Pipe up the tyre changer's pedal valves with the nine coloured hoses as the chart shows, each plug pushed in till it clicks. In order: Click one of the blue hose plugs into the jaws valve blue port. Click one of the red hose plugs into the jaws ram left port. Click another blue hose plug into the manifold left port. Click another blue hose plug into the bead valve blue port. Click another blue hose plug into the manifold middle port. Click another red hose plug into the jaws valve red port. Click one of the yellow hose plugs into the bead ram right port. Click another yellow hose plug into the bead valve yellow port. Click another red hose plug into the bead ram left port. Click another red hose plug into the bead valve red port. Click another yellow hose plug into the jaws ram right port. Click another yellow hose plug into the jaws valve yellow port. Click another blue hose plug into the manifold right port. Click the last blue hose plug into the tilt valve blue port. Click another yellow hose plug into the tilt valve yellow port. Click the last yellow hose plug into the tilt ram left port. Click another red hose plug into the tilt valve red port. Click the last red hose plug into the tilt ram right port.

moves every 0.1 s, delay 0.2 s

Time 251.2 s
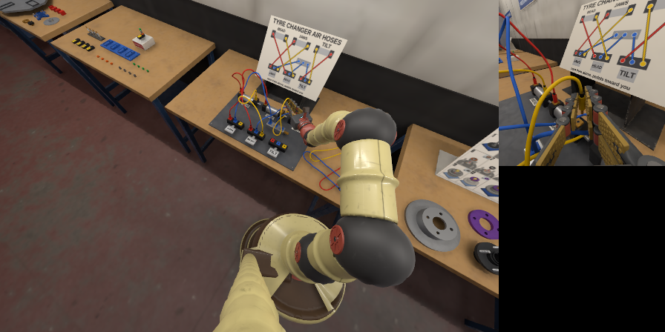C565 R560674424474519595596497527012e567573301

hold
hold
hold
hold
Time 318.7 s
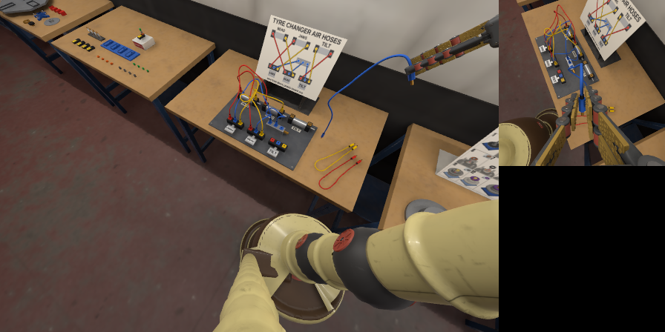C565 R613570353471587540581500558012e563521249

hold
hold
hold
R512506502502508501500
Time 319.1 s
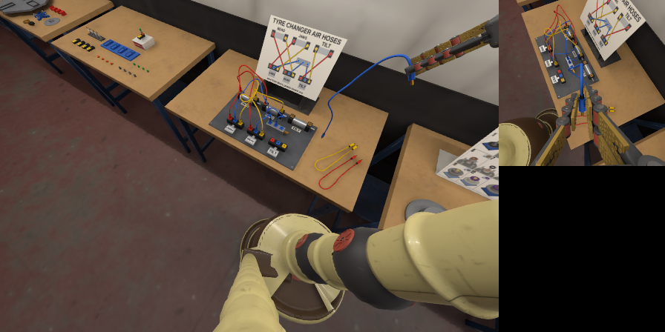C565 R613570353471587540581500558012e563521249

R527515506503517501500
R540525509504526502500
R542533511505530503500
R526545511506528506500
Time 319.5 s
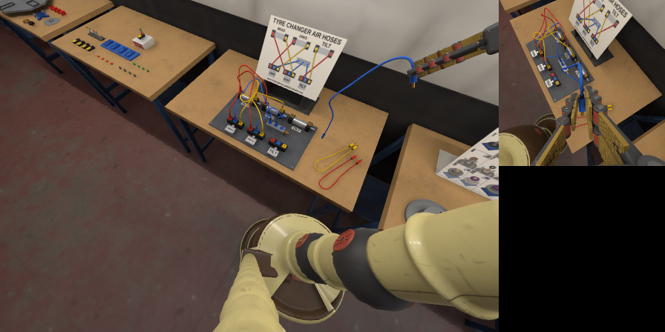C565 R618573354474586544587500549012e563521249

R504554511508523508500
R480555509509518511500
R465551506509514513500
R454544504509511515500
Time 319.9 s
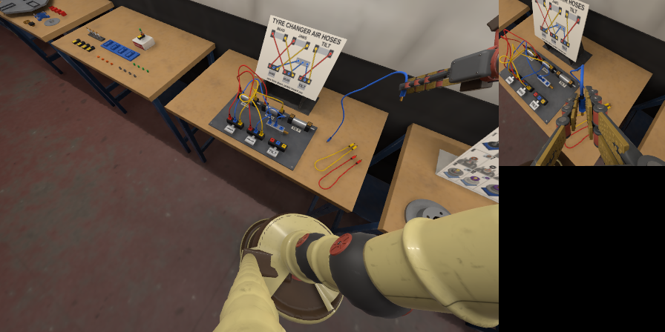C565 R628593360486579559599508513012e562522248

R448539503509510516500
R445536502510510516500
R444536502510509516500
R446537504511506514500e498504498
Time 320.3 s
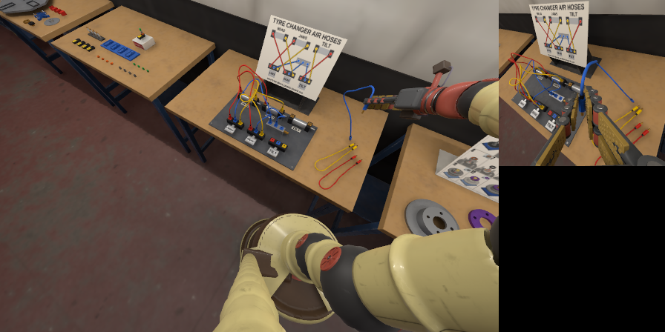C565 R610611363482568571596527499012e558523244

R448538508511503510500e504505508
R452541513512501505500
R455543517513499501500
R457544519515497498500
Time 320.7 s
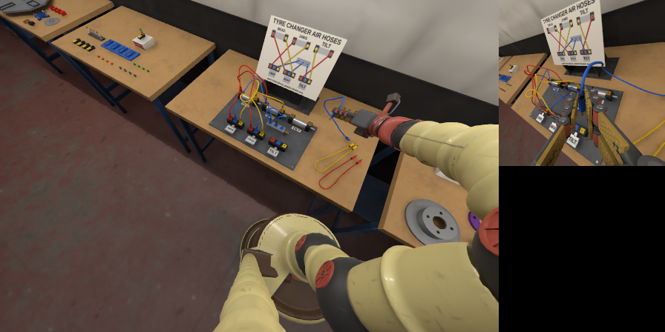C565 R589626366478553582590543496012e556524243

R458544520515496496500
R462545523516495492500
R467545527516495488500
R473546532516495484500
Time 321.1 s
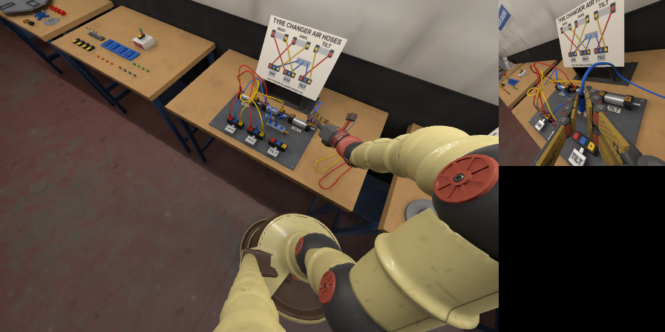C565 R574642373476540589591541506012e562532255

R478545533515495482500
R484541529513495483500
R488535523509496485500
R492528517506498489500
